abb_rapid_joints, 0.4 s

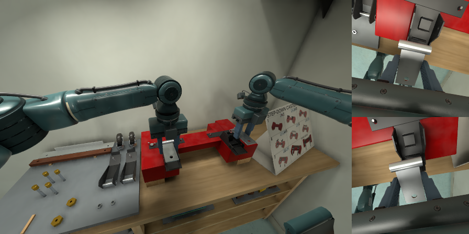R joints 109 76 -97 108 98 -99 32, 402 -382 219, 1 1 -100, 1 -100 0, 42. L joints 101 1 -88 85 100 -94 85, 405 -79 221, 0 1 -100, 1 -100 -1, 42. Torso joints 433. Base. Head -15 31. Camera 116 -25 524, 83 -23 -52, -27 -96 0
T_ROB_R: MoveAbsJ [108.8,75.9,-96.8,108.3,97.7,-98.6,32.0], vmax, fine, tool0;
T_ROB_R: g_MoveTo 42.5;
T_ROB_L: MoveAbsJ [100.8,1.2,-87.6,84.8,100.4,-94.3,84.9], vmax, fine, tool0;
T_ROB_L: g_MoveTo 42.5;
Set_torso [432.6];
Set_base [0.0,0.0,0.0];
Set_head [-15.4,31.0];

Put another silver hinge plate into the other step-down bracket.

T_ROB_R: MoveAbsJ [108.8,75.9,-96.8,108.3,97.7,-98.7,32.0], vmax, fine, tool0;
T_ROB_R: g_MoveTo 32.7;
T_ROB_L: MoveAbsJ [100.7,1.3,-87.4,85.0,100.4,-94.1,84.9], vmax, fine, tool0;
T_ROB_L: g_MoveTo 32.7;
Set_base [-4.1,-6.9,-1.4];
